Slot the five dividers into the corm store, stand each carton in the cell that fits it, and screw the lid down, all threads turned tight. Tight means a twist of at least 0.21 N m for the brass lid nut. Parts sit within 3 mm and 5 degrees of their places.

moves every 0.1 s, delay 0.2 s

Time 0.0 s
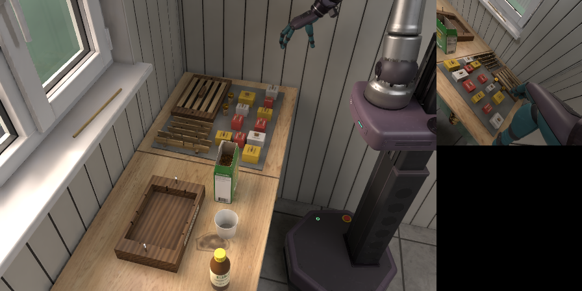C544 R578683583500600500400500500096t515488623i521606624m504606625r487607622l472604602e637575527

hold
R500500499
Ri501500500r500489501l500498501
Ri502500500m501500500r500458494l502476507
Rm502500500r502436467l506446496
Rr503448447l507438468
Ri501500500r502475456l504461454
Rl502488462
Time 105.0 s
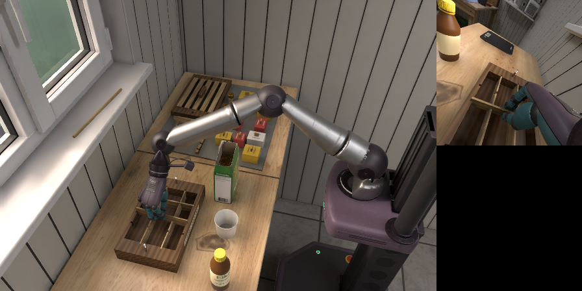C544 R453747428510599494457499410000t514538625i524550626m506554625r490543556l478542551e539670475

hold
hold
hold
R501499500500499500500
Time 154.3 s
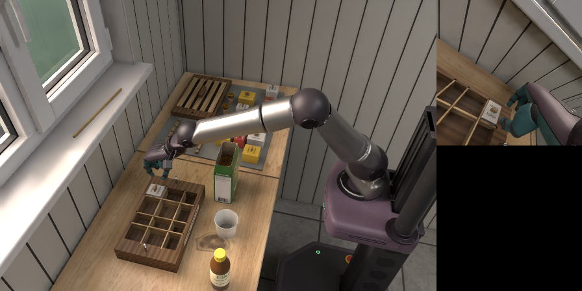C544 R450730459496600501406496534014t515527624i515567625m507544573r490540566l479539559e557642433

R545492570499533498500t500502500i500497500r500500499
R547498569499535498500t500501501i500499501r500500501
R549500567499537498500t500503500i500496499r500500499
R553500564499537499500t500499500i500499500r500500501e496507486
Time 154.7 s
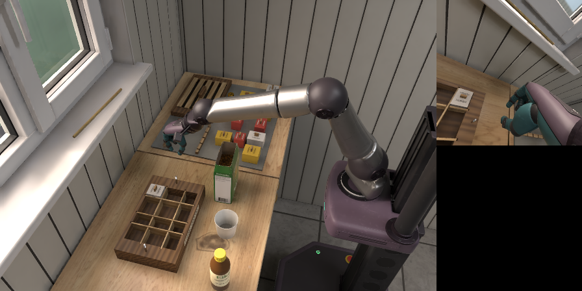C544 R464721479498600501419498558010t515529624i515565626m507544574r490540566l479539559e565636433

R559500560500537499500t499500500e496507486
R565500554500536499500t500499500i500501500e498505486
R570500548500535499500
R575500542500534500500
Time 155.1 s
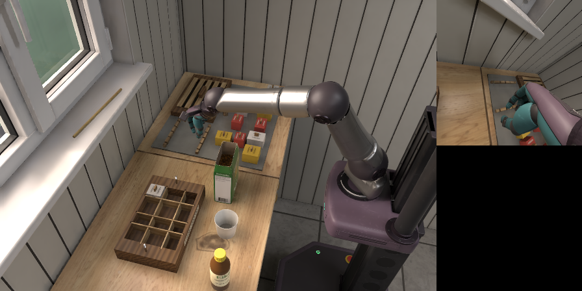C544 R481721501499600500450500587008t515530624i515563625m507544574r490540566l479539559e565637429

R578499537500532500500
R580499533500531499500
R580502530500530499500
R577510528500529499500
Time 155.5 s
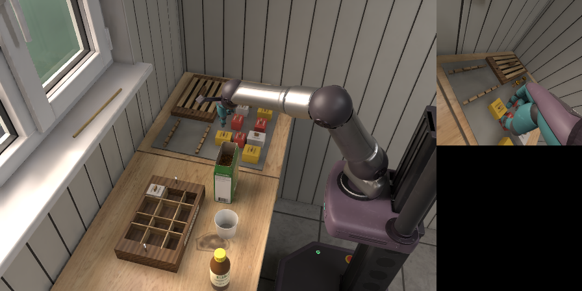C544 R506721515499600500487500599008t515530624i516563625m507544574r490540566l479539559e566637426

R562526522500523499500
R543540515501516499500
R524543508501509499500
R511536503
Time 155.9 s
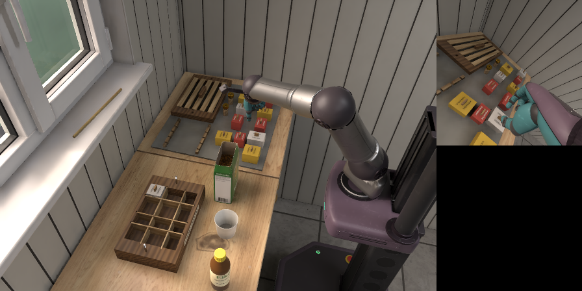C544 R531724524499600499520501598008t515530624i516563625m507544574r490540566l479539559e566637425

R505522501
hold
hold
hold
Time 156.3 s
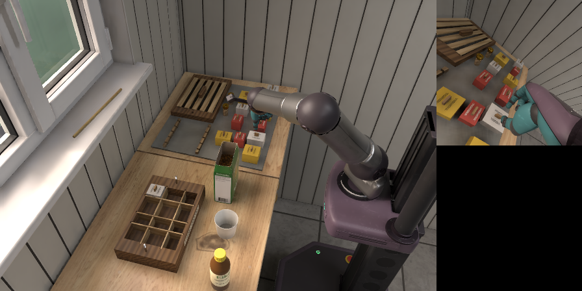C544 R536737526500600500528500596008t515530624i516563625m507544574r490540566l479539559e559642426

hold
hold
hold
R500500500
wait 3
R501505499
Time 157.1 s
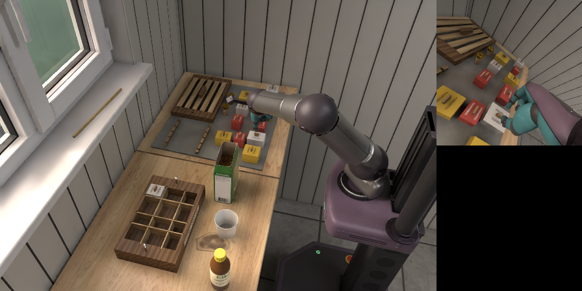C544 R536737526500600500528500596008t515530624i516563625m507544574r490540566l479539559e558643426

R502510498500501500500
R502517498500502500500
R501519499
R501519500
R501516500
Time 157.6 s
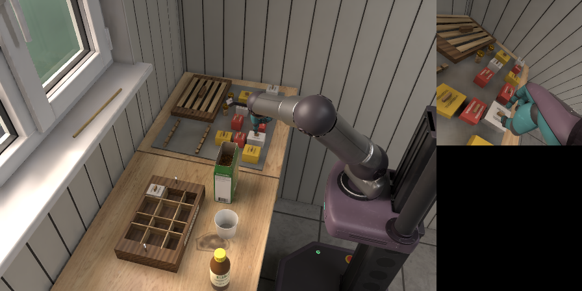C544 R537740525500600500529499596008t515530624i516563625m507544574r490540566l479539559e557644426

R501510500
hold
hold
Rt500504500i500496500
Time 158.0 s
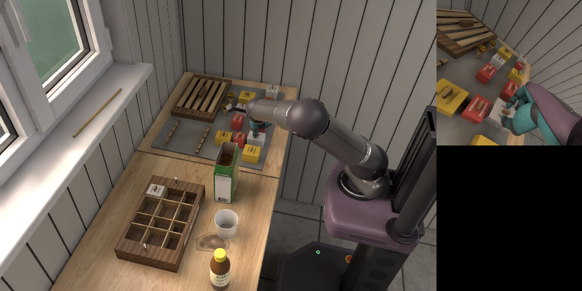C544 R536746525500600500529499596008t515530624i516563625m507544574r490540566l479539559e554647427

hold
Rt500504500
Rt500504500i501496500
Rt500504500i501496500
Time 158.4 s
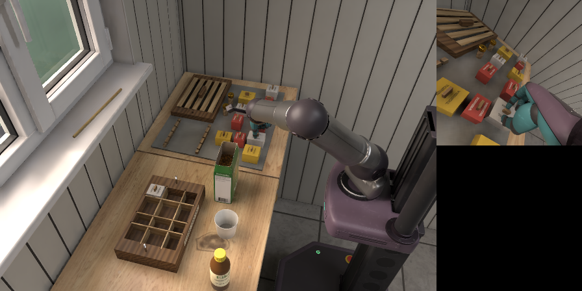C544 R536746525500600500529499596004t515532624i516560625m507544574r490540566l479539559e553647427

Rt500504500
Rt499504500i500496500
Rt500504500i499500500
Rt500503499i500497499r500500499
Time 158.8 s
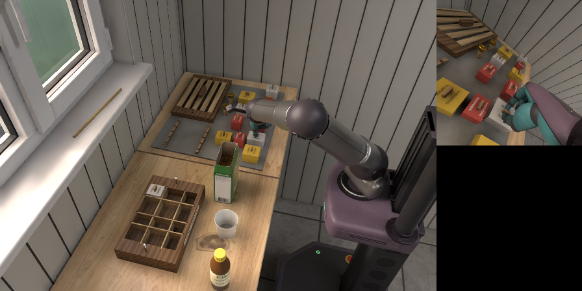C544 R536746525500600500529499596000t515537624i516556625m507544574r490540566l479539559e553647427

Rt501507497i501492497m500500498r500500497l500501498
Rt501510496i502488496m500500497l501500497
R501498500i502489496m500500497r500500497l501500497
R501495500t501510497i502489496m500500497r500500497l501500497
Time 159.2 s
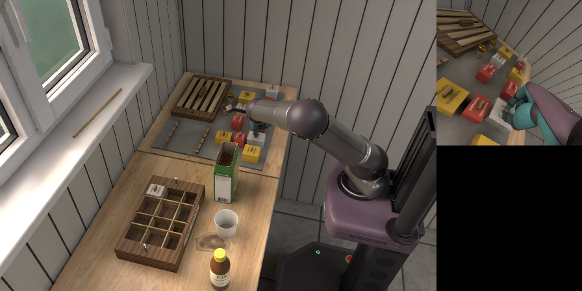C544 R536746525500600500529499596000t515538624i516556625m507544573r490540565l479539559e553647427

R501489500m500500497r500500497
R501482501m500500497r500500497l500500498
R501471501m500500497r500500497l500500498
R501462502
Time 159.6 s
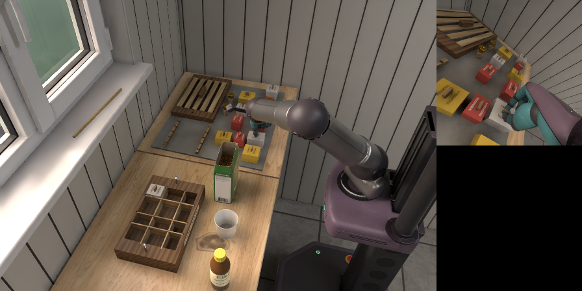C544 R536745525500600500529499596000t515538624i516555625m507544570r490540562l479539555e554646426

R501463501m500500497r500501497l500501498
R502470501
R502482501499500500500
R501491501m500501498r499501499l500501499
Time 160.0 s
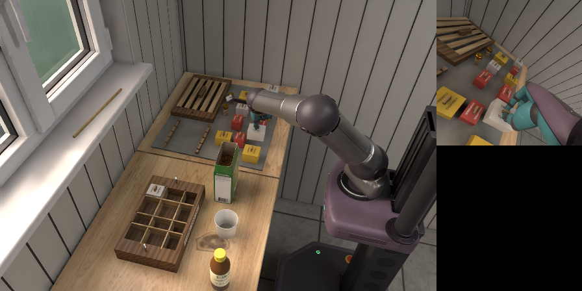C544 R536734525500600501529499596000t515538624i516555625m507544566r491540559l479539553e560642425

hold
hold
Rm500500499r500501499l500501499
hold
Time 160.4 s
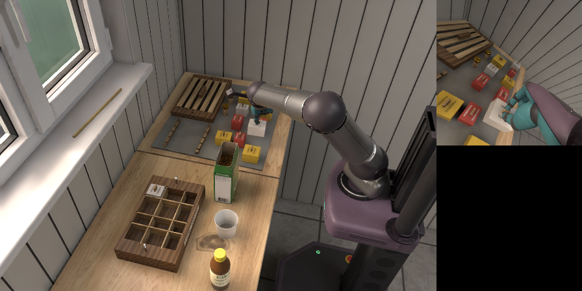C544 R536730525500600500529500596000t515538624i516555625m507545564r490541557l479541551e562640425

R498496498
R493489493
R480481486500496500500
R465475477500491500500
R448475470500483500500
R434482465500476500500
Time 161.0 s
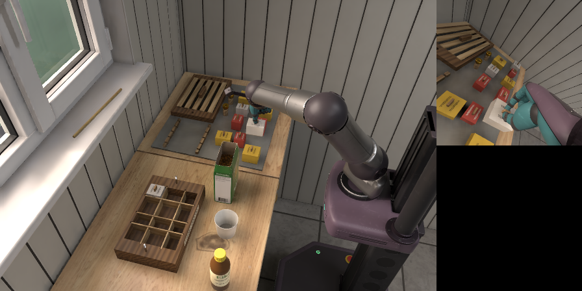C544 R534727523500600500529500596000t515538624i516555625m507545563r490542556l478542551e563640423

R426490462500470500500
R423496461500467501500
R424498459500465501500
R426498456500465501500
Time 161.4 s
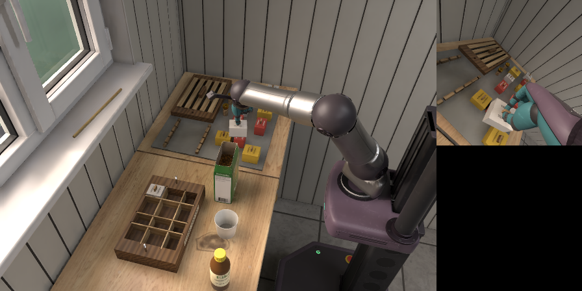C544 R514721513501600500505500600000t515538624i516555625m507545563r490542556l478542551e567639420

R428499452500465501500
R431499449499465501500
R434500444499465501500
R438499440499466501500
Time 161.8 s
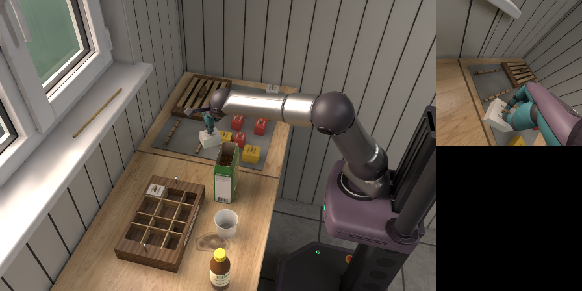C544 R488720499501600501466500594000t515538624i516555625m507545563r490542556l478542551e566638422

R443499435500467501500
R448499430500467501500
R453499427500468501500
R455499424499468501500
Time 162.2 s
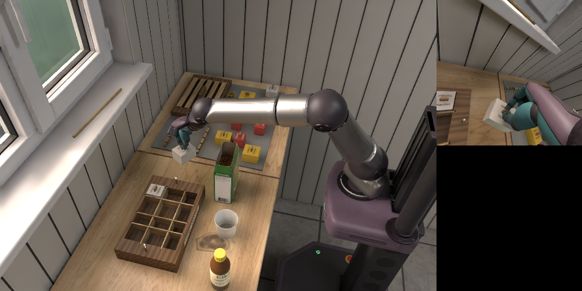C544 R466720479501600500432500573000t515538624i516555625m507545563r490542556l478542551e563639425

R458505427499471501500
R462516434499474501500e477520500
R471525450500480501500
R482530469500487501500
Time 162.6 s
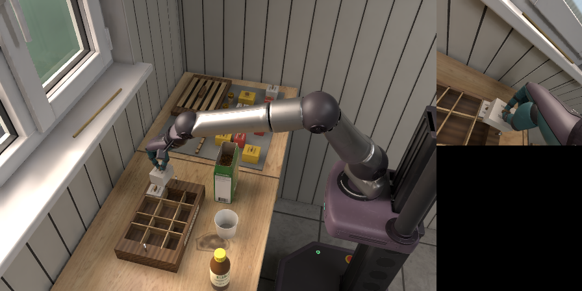C544 R450721454500600501410500544000t515538624i516555625m507545563r490542556l478542551e559642427

R492525486
hold
R501506500499499500500
R501501501
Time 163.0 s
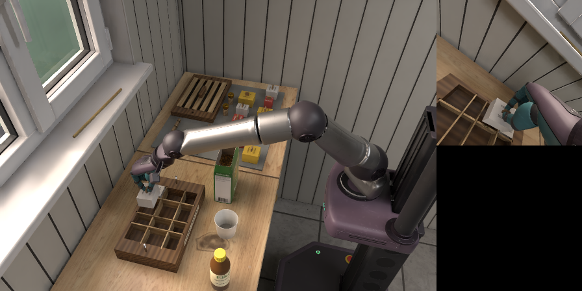C544 R441729441500600501404500527000t515538624i516555625m507545563r490542556l478542551e552648426

hold
hold
hold
hold
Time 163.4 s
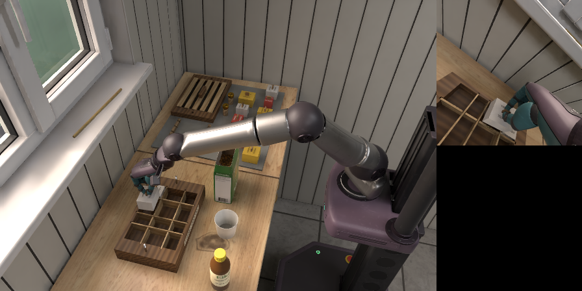C544 R441731440500600500403500526000t515538624i516555625m507545563r490542556l478542551e552649426

hold
R502498501
Rt502511496i501490496r500501500
hold
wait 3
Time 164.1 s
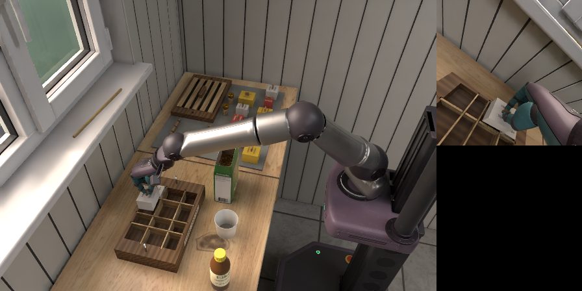C544 R441731440500600500403500526000t515539624i516555625m507545563r490543556l478542551e552649426

hold
R501500501500501501500
R501501500501502502500
R502502500501503502500
R502503499501503503500
R502505500
R501508501
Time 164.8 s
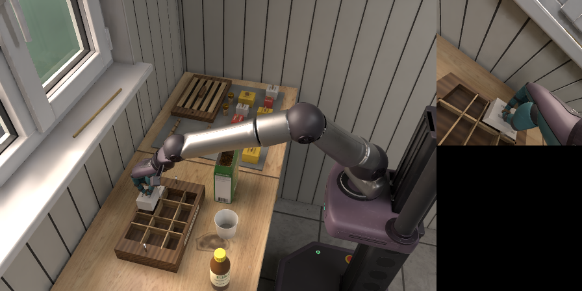C544 R441731440498600501404498528000t515539624i516555625m507545563r490543556l478542551e552649425

R501510501500501501500
R501511500
R501507500
hold
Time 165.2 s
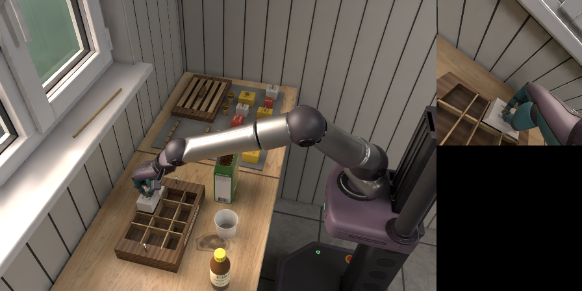C544 R441734440497600501405497529000t515539624i516555625m507545563r490543556l478542551e552650424

hold
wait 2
R501503501
R502508501
R502514501
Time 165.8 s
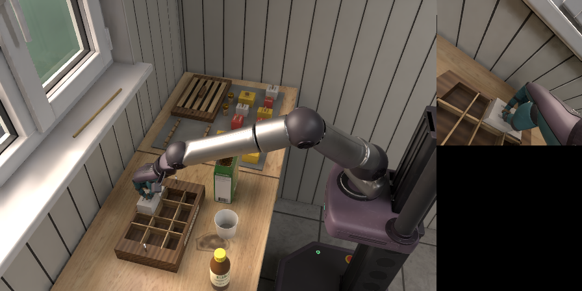C544 R441736440496600501405496530000t515539624i516555625m507545563r490543556l478542551e551651423

R502516501
R501515501
R501513501t501508497i501492497
R501508501t500503499i500497499
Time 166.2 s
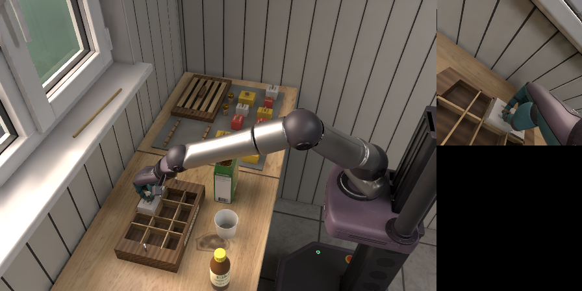C544 R441740440496600501405496530000t515539624i516555625m507545563r490543556l478542551e550652423

R501504500t500499500i500501500
Rt500497500i499503500
Rt500495500i499505500
Rt500488500i499512500m500498503r500500503l500499504
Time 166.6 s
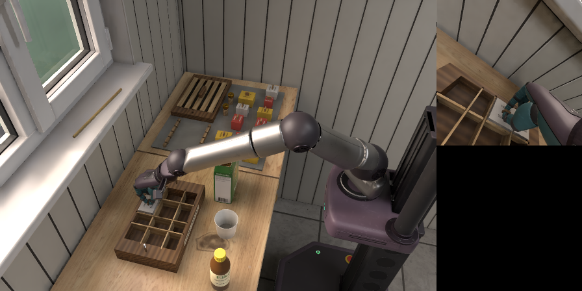C544 R441744440496600501405496530000t515538624i516555625m507545563r490543556l478542551e549653423

Rt500490500m500499503r500499504l500499503
Rm500499508r500497505l501498506
Ri500502500m499500505r500498506l500500503
Rl500500503
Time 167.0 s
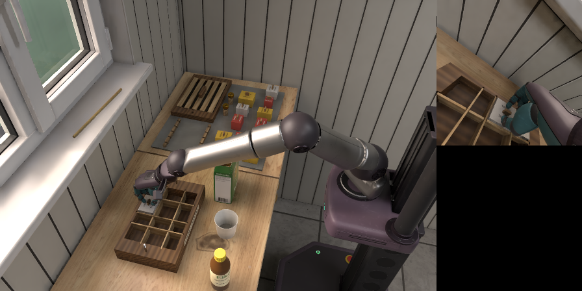C544 R441744440496600501405496530011t515528624i515566625m507544565r490542559l478541553e549654422

Rm500500502r500501503l500500502
Rm500500502r500500502
R502497501m500500502
R502489502m500500502l500500501
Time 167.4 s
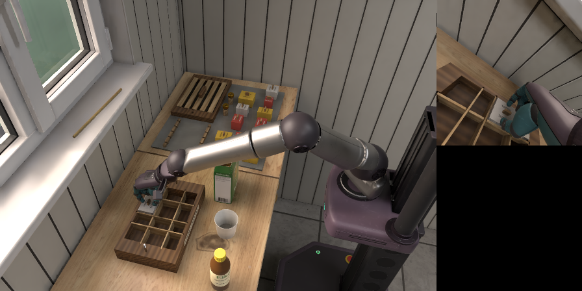C544 R441744440496600501405496530015t515526624i515568625m506543571r490541565l478540558e549654422

R503478504m500500502r500500501
R509462512m500500502
R517451524l501499501
R528447541t500504499i500495499r500500499l501499500
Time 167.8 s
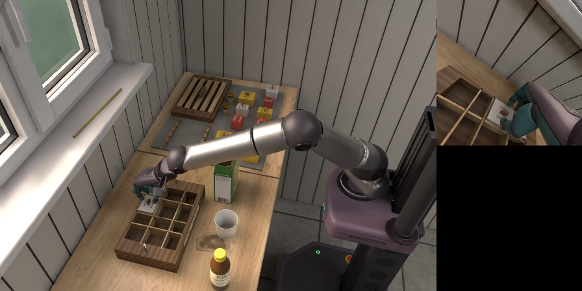C544 R441740441496600501405496530015t515525624i515568625m506543573r490540566l478540559e550652423

R536453556t500499500i499500500r499500500l501499501
R543467565500500499500t500503500i500496500r500500499l501500500
R546482570t500500501i500501501r500500501l500500501
R547492571500499499500t500502500i500497499r500500499l500500499
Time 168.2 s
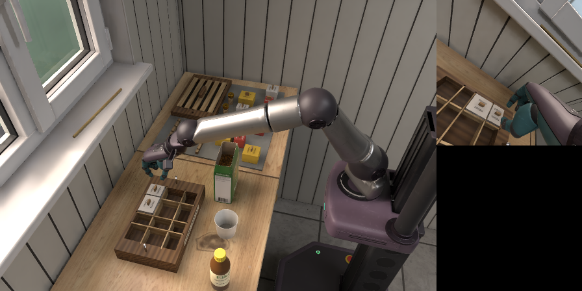C544 R450724454496600501405496530013t515527624i515566625m506543574r490540566l479539559e559641430

R547496572t500500501i500501500r500500501l500500501
R547498574
R548499575500500499500t500501500i500501500r500500501l500500501e524488540
R548500576t500501500e522491539
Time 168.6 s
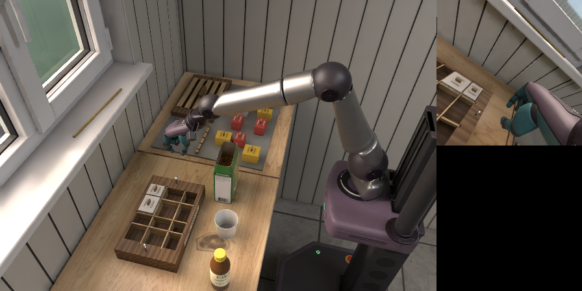C544 R466721478497600501405496529011t515528624i515565625m506543574r490540566l479539560e569632444

R548500576499500499500i500499500r500500499e521494537
R548499576
R547497576499499499500t500501500i500501501
R546497575i500499500
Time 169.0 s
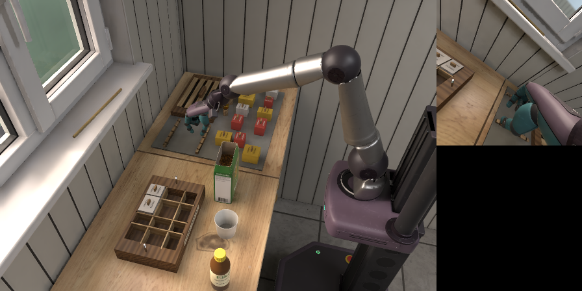C544 R482721503498600501405497530011t515528625i515566625m506543574r490540566l479539560e577628457

R545498574i500499500
R546500574i500498500
R546500575t500501500
R546501576500500499500
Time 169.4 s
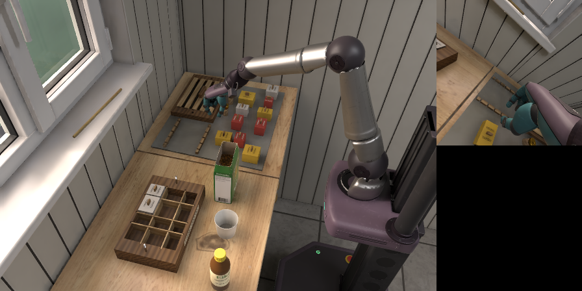C544 R497720528498600500404499529010t515529625i516565625m506543574r490540566l479539560e583628469

R546502576t500502499i500498499
R546504575500499499500t500501500i500499500
R545508572
R537524559
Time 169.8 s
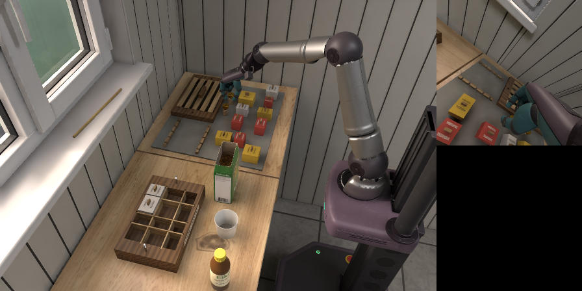C544 R513721553499600500404499529007t516531624i516563625m506543574r490540566l479539560e586631481

R526540543
R514545524e495522529
R506538510
R503523502
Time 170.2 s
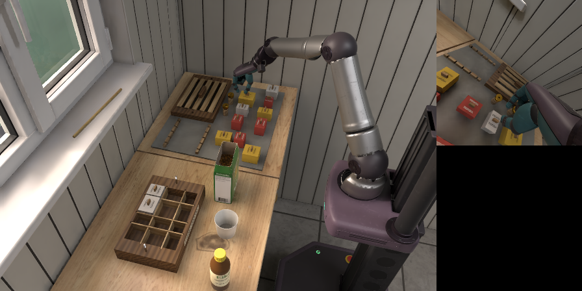C544 R524730572500600500404500528008t515531625i516564626m506543574r490540566l479539560e588639496

hold
hold
hold
hold
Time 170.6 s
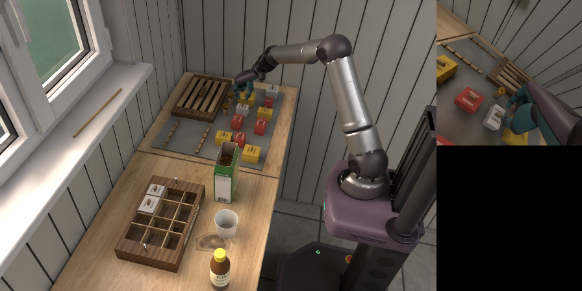C544 R525738574500600500404500528008t515531625i516564626m506543574r490540566l479539560e587643501

hold
hold
R500499497
hold
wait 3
